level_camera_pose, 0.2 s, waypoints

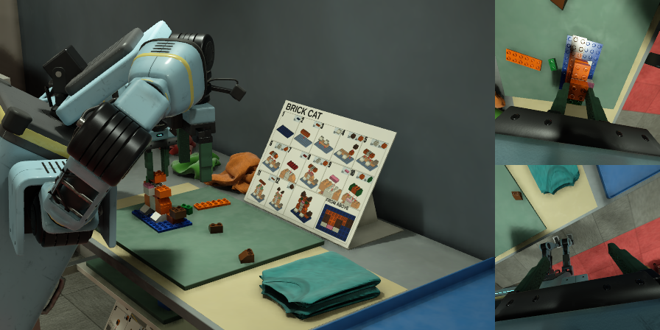R -104 473 1438, 0 100 0, 38 0 -92, 110. L -239 677 1996, 0 100 0, -85 0 -53, 31. Base. Camera 1613, 0 31 95, 100 1 0
R474618609500600500538500408110 L440669749500600500415500447031 B500500500

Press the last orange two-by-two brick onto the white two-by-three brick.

L439671750500600500415500447000
